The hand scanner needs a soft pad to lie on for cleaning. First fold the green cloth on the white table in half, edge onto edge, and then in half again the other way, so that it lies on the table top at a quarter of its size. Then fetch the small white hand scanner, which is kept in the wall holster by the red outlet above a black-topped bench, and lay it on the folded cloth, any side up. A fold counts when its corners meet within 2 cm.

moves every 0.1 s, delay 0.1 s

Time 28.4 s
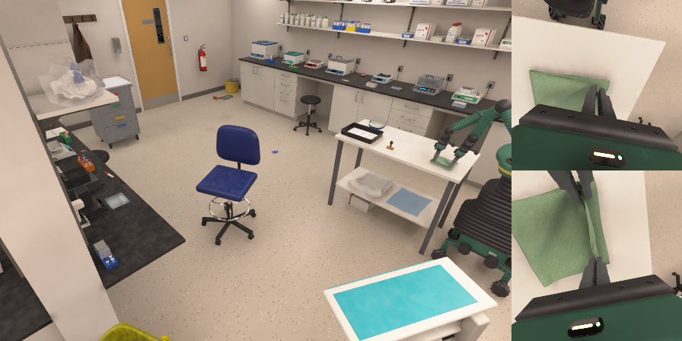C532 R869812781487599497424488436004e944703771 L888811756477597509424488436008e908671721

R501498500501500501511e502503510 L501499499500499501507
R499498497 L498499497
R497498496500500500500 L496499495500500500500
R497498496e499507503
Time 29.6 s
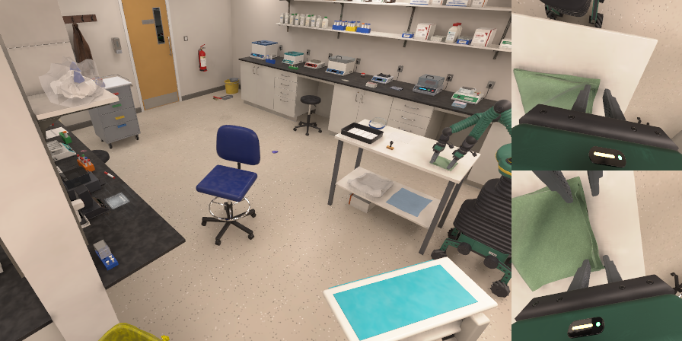C532 R864812777487599498424489436030e942709772 L883811752477597509424488436030e907671719

R495503495 L496503494
R499504498 L500504498
R501502500
R502496500500500500506 L502497500500500501506
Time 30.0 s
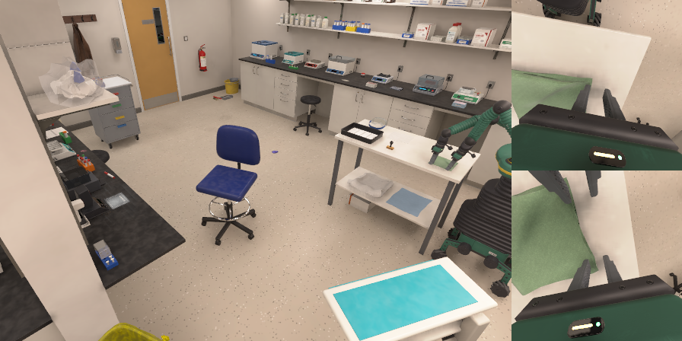C532 R860814774487599498424488436030e941713771 L881812750477597509424488436030e905672719

R502485500 L502486501
R502475500500500500506 L502477501500500500512
R503470501 L503473501
R504474500 L503477500
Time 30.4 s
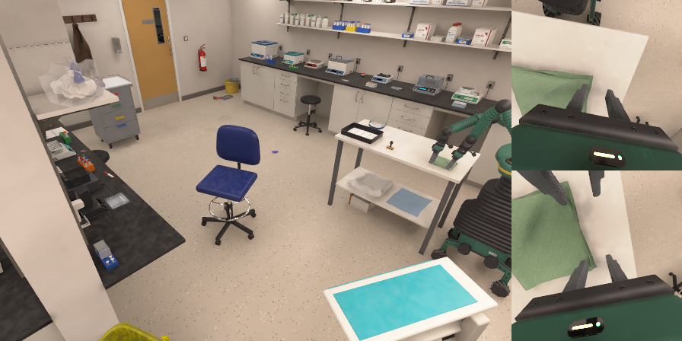C532 R861807774487599498424488436042e942708771 L881806750477597509424488436042e908667714

R502485500 L502487500
L501496500500500500500
R501499501
hold
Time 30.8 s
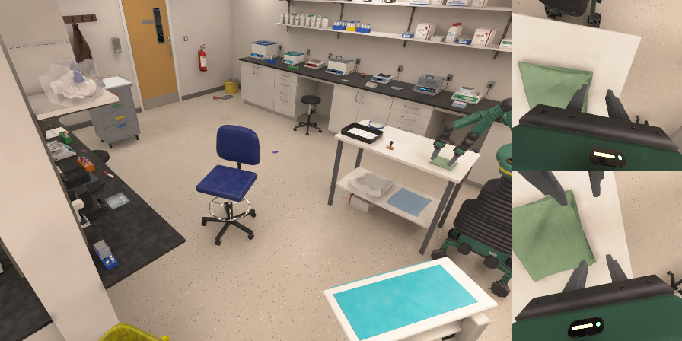C532 R861802774487599498424488436042e943706771 L881802750477597509424488436042e909665711

L502499500
hold
hold
R502498500
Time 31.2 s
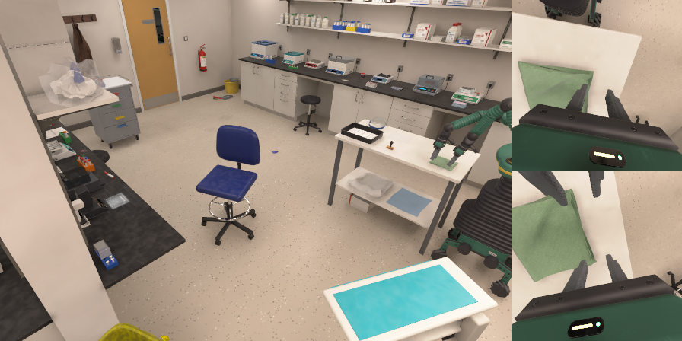C532 R861802775487599498424489436042e943706771 L881802750477597509424488436042e909665711

hold
hold
R503482500 L502482500
R506467502500500501504 L502467499
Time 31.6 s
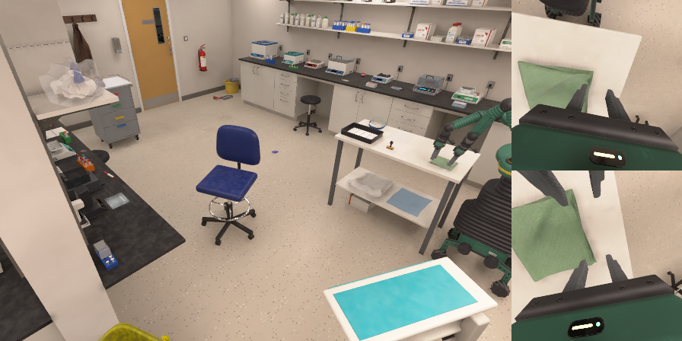C532 R861802775487599498424489436042e943706771 L881802750477597509424488436042e909665711

R520465511502500501500 L503466495499500499500
R535473521503500501508 L505474492499499497500
R544481529504500501500 L505482491498499496500
R547488533504500500504 L505488491498499495500
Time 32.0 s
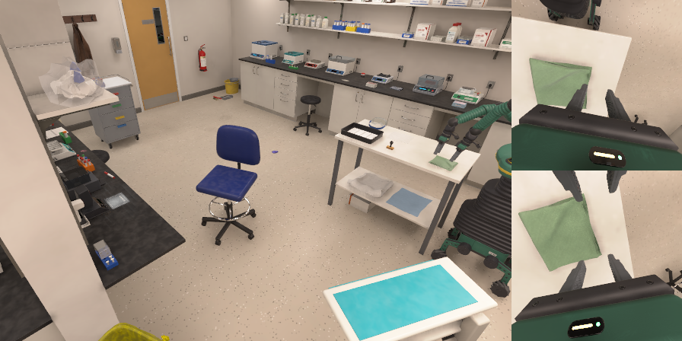C532 R868790779485599500425489435051e950691773 L882790749478597509425489435042e912659701

R548491534504501500500e531470513 L505491491498499495500
R548491533504501500505 L504491490498499495500
R549490532505500500500 L504490489498499496500
R549490532505500500505 L505490489498499496500
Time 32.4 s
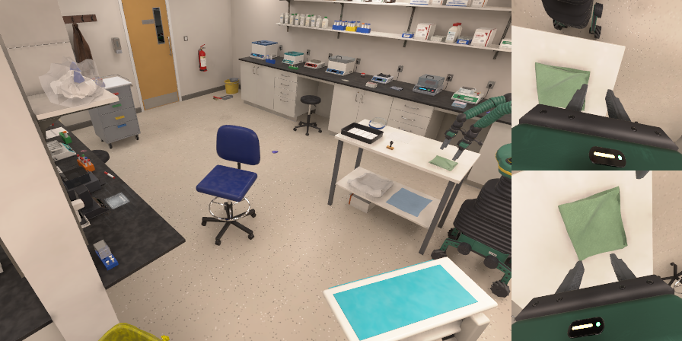C532 R887786793484598506424492435060e964677778 L883786745485599506425492434042e913658695

R548490532504501501500 L506491489498499496500
R548490532504501501504 L505491490498499495500
R548490532505500500500 L505491490498499495500
R547490532505500500507 L505490490498499496500
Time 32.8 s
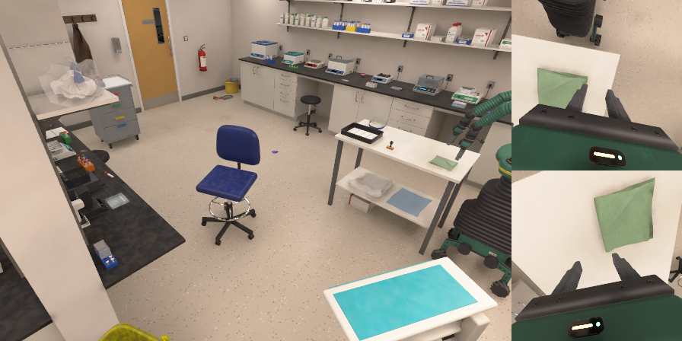C532 R907782807482597513424494435069e978667778 L885783740491600503425495434042e914656691

R547491532504500500500 L504490489498499496500
R546491531504501500500 L504491490499499496500
R539492526504501500500 L504492492499499496500
R530493519503501500500 L503494493499499497500
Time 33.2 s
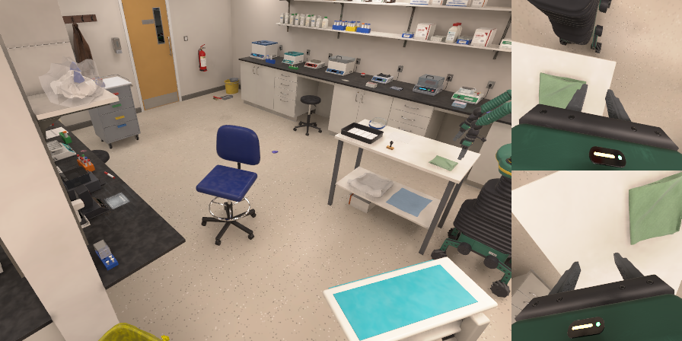C532 R926779820481596519424498435076e990661777 L887779736497600501426498432042e917655688

R517496511502500500500 L502496496
hold
hold
hold
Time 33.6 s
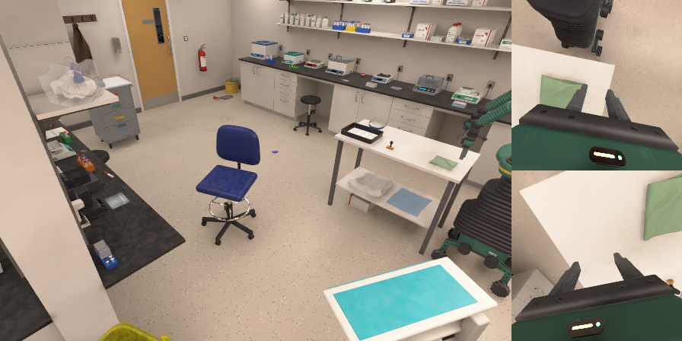C532 R934778826481596522424500435076e994659777 L888778735499600500427500432042e918655687

hold
hold
hold
R500499499 L501498498
hold
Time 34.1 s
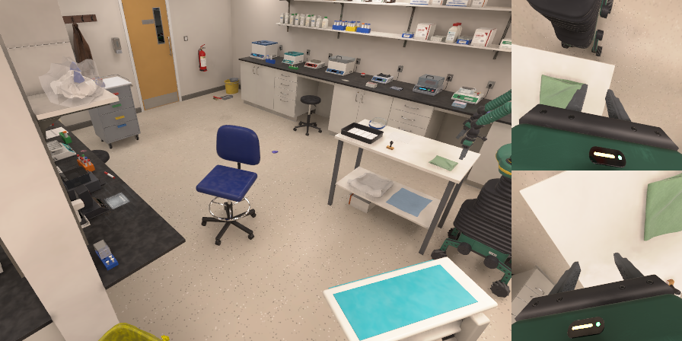C532 R934778826481596522424500435076e994659776 L887778735500600500427500432042e917655687

hold
R500498499
hold
L500499499
R500499499500500501500
R496500498500499502500
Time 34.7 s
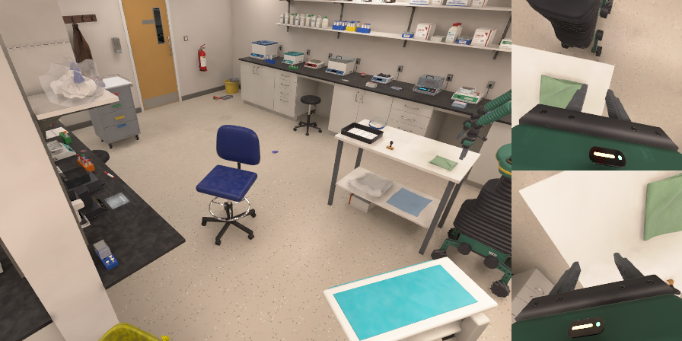C532 R934778826481595522424500435076e994659777 L887778734500600500427500432042e918655687

R488501496500498505500
R478502495500498509500
R469501493501497513500
R462500492502496516500
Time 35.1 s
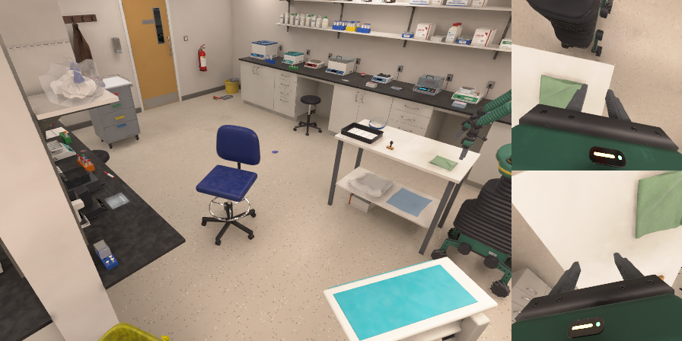C532 R927779824472593522426493434076e993660778 L887778734500600500427500432042e918655687

R458498493504497519500
R455494495506498521500
R456490498508499522500e489508507
R460485503510501523500e490509510
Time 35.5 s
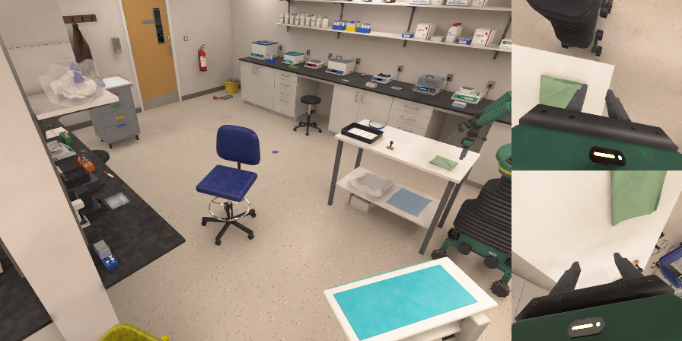C532 R909778822447581525432478430076e990662780 L887778734500600500427500432042e918655687

R469481511513505522500e489510510
R477478514515507521500e487510509
R487477518518509518500e486512508
R498476521520511516500e486512508
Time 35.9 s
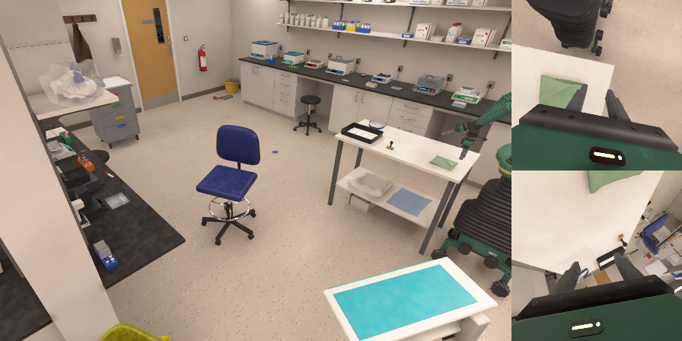C532 R896771826429556543435471429076e985666783 L887778734500600500427500432042e918655687

R509475522521513513500e485512507
R518474521521514509500e486511506
R525475519521515506500e486512506
R528477515521515504500e486512505
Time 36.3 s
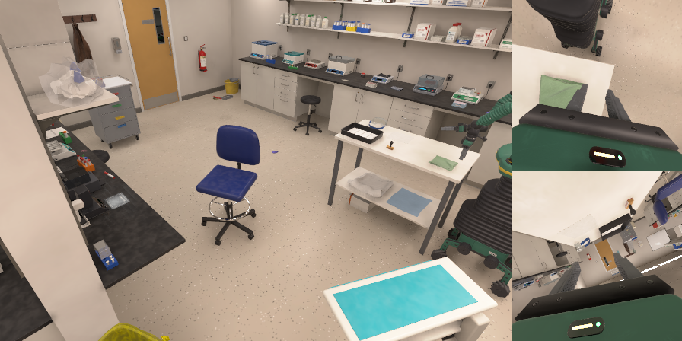C532 R901760836434526570425482436076e979671786 L887778734500600500427500432042e918655687

R529479511520514502500e486512504
R528480508517513500500e488511503
R525482505514511499500e491508503 L501498499
R520486502511508499500e493508503
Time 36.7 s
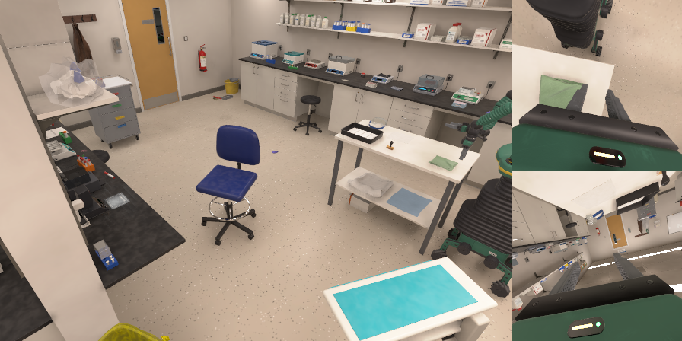C532 R912752840447507585415496447076e975674787 L887778734500600500427500432042e918655687

R514490500508506500500
R509494500505504500500
hold
hold
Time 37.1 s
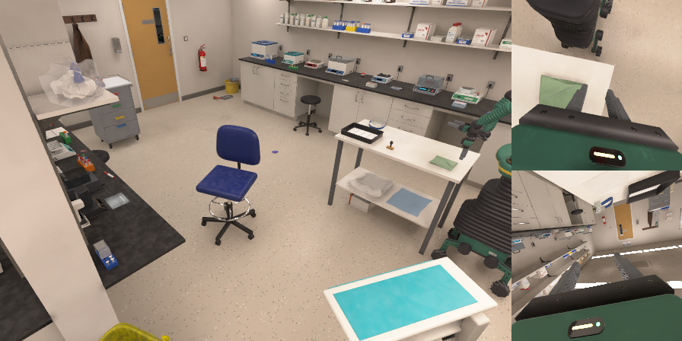C532 R916750840452500588412500452076e973676788 L887778734500600500427500432042e918655687

hold
B500502500
B500506501
B500512502
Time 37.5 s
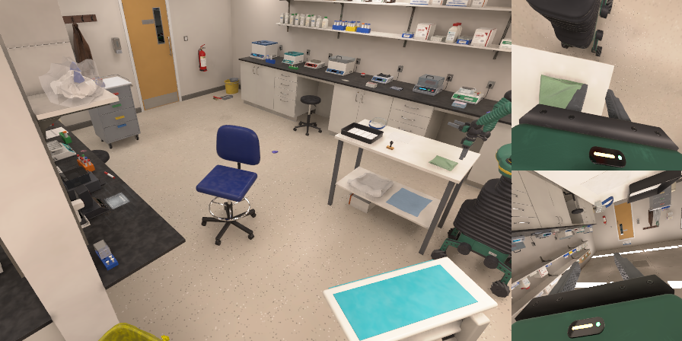C532 R916750840452500588412500452076e973676787 L887778734499600500427499432042e918655687

B500518503
B500525504
B499532505
B499538507
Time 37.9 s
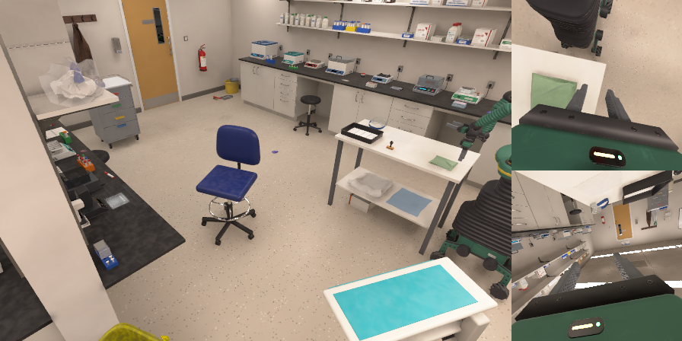C532 R908750834451500587413500451076e966676782 L880777727499600500428499431042e912655681

B499543508
B499548508
B499554509
B500558510
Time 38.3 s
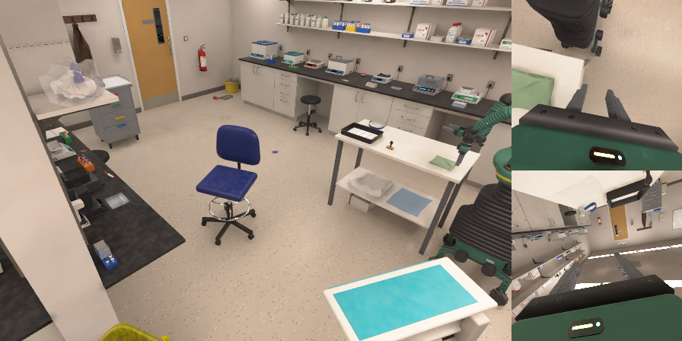C532 R890750817449500586414500449076e951676768 L865778710499600500429499429042e899655666

B499561511
B499565511
B499568511
B499569512
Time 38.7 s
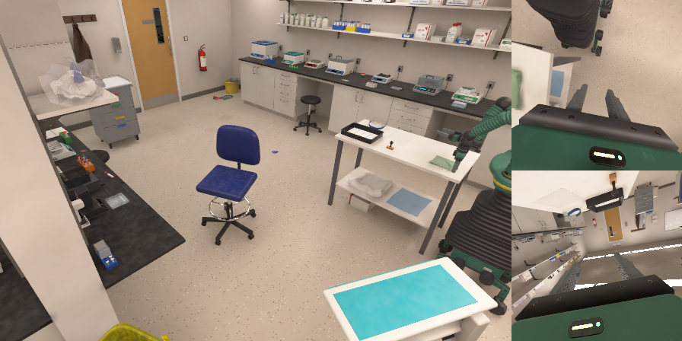C532 R867750794446500584416500446076e930676748 L845778687499600500432499427042e881655644

B499570512
B499571512
B498571512
B498570512
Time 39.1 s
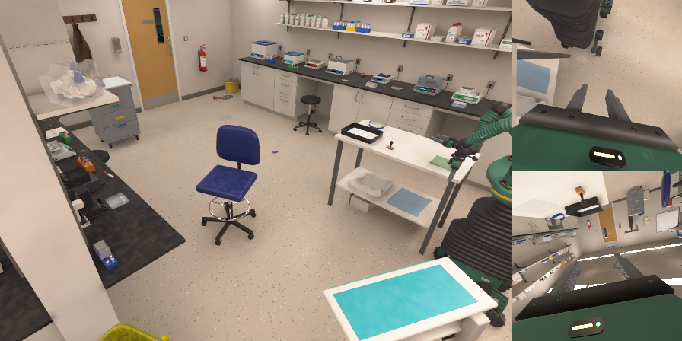C532 R837750764443500582418500443076e900676718 L821778656500600500435500424042e856655612

B499569512
R501498499 B499567512
B499564511
B499561510
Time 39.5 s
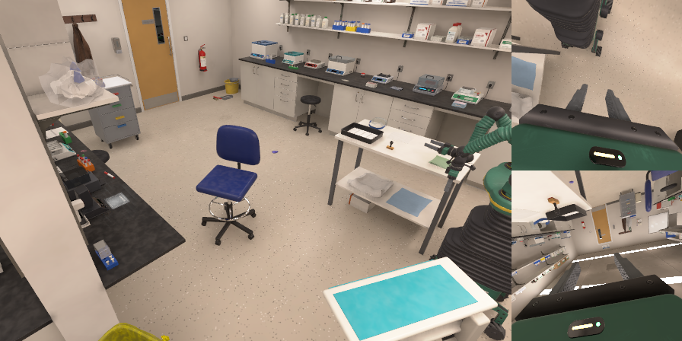C532 R816750741440500580420500440076e883676700 L803778632500600500437500422042e842655592

B499557510
L503498501 B499552509
B499547508
B499542507
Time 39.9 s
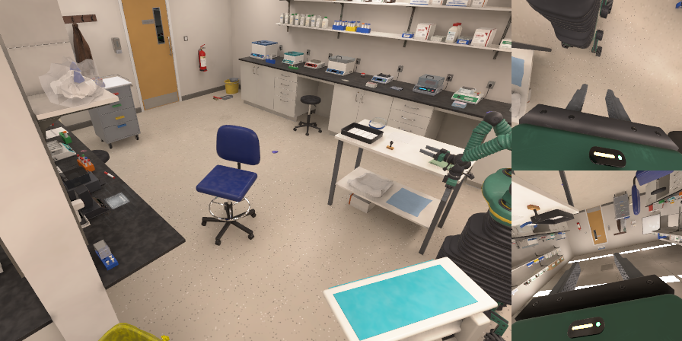C532 R796750716438500578422500438076e862676674 L786778606500600500440500420042e825655566

B500537507
B500530506
B500524504
B500517503
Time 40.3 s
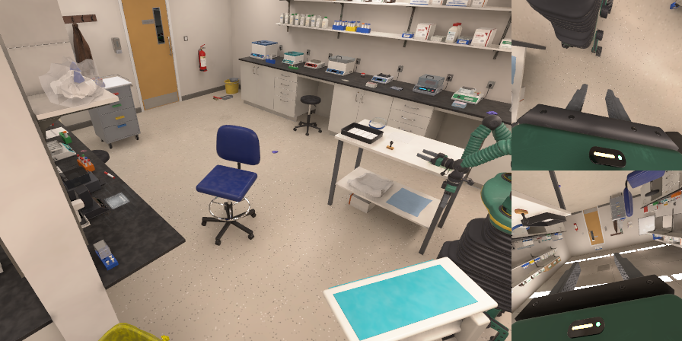C532 R786750704436500577423500436076e854676665 L778778594500600500441500419042e818655556

B500510502
hold
B503500501
B508499503
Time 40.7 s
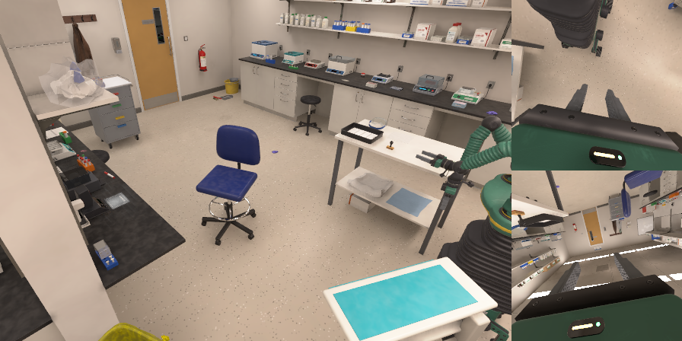C532 R784750701436500577423500436076e850676661 L776778591500600500442500419042e816655551

B513499505
B518499507
B524498510
B529498512
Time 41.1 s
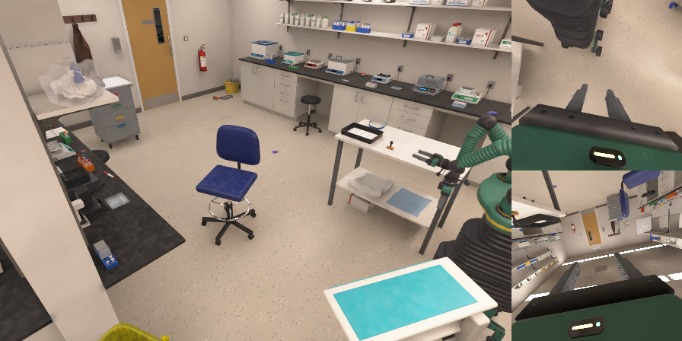C532 R777750704435500576424500435076e845676664 L771778594499600500443500418042e812655553

B534497514
B539497515
B543497517
B547497519
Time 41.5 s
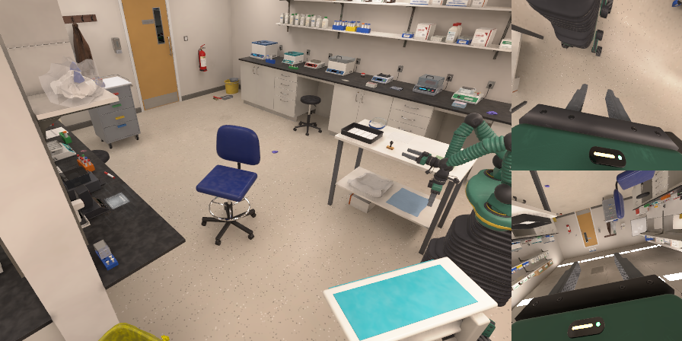C532 R759750709431500573427500431076e830676671 L758778599499600500447500415042e801655560

B551496521
B555496523
B558496524
B561496525
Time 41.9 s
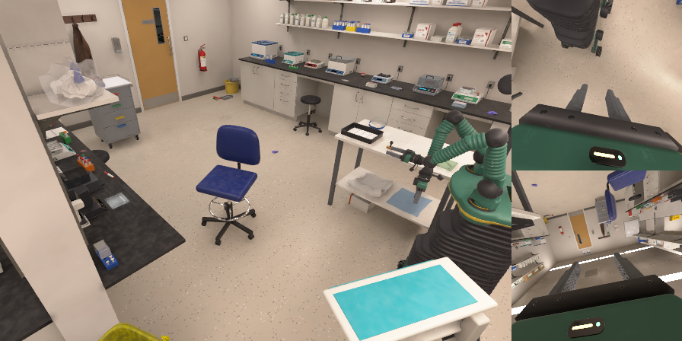C532 R729750716426500567433500426076e800676685 L737778606500600500453500412042e781655571

B564496526
B567496527
B569496528
B570496528
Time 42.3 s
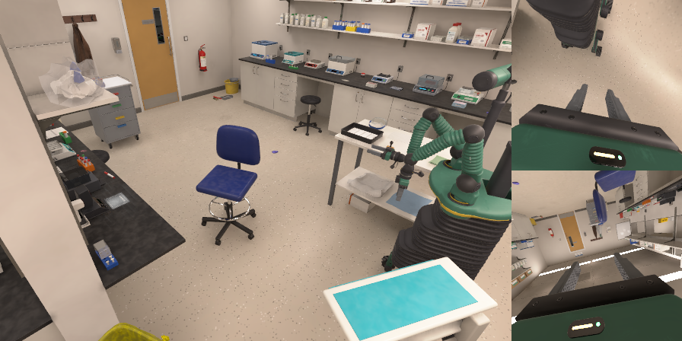C532 R699750721421500562438500421076e777676693 L715778612500600500460500408042e765655579

B571496529
B572496530
B573496530
B573495529
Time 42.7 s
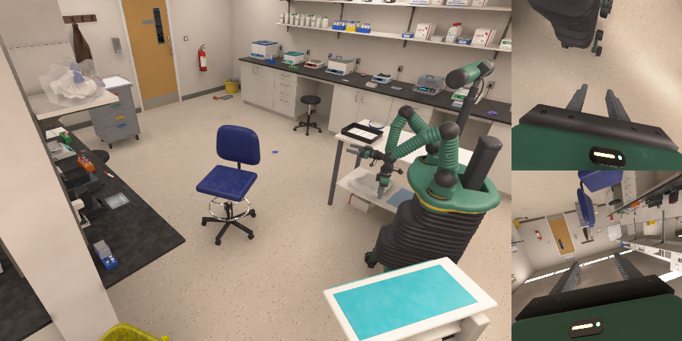C532 R662750723416500554446500416076e742676703 L688778616500600500468500405042e740655588

B572495529
B572496530
B571496529
B569496528
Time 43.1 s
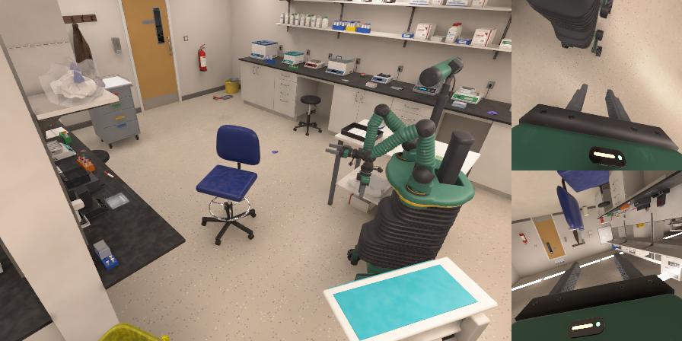C532 R625750723411500546454500411076e706676710 L660778619500600500477499403042e715655595

B567496527
B565496527
B563496526
B560496524
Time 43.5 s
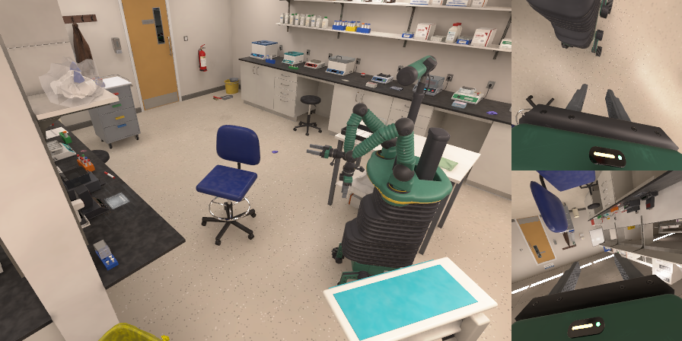C532 R590750719408500539461500408076e672676713 L634778618500600500485500401042e691655599

B557496523
B553497522
B549497520
L502498499500500500500 B545497518
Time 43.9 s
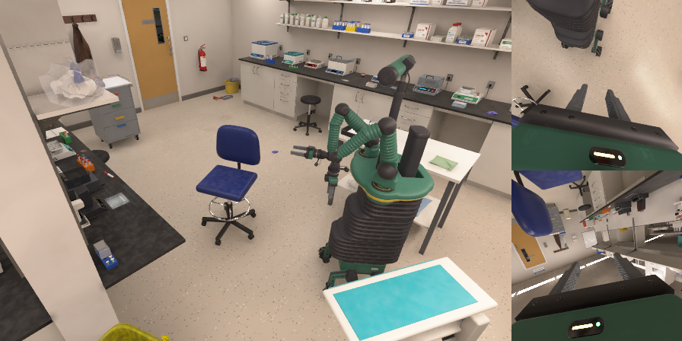C532 R562750713405500532468500405076e643676713 L613778616500600500492500400042e670655602

B540497516
B535497515
B531498513
B527498511
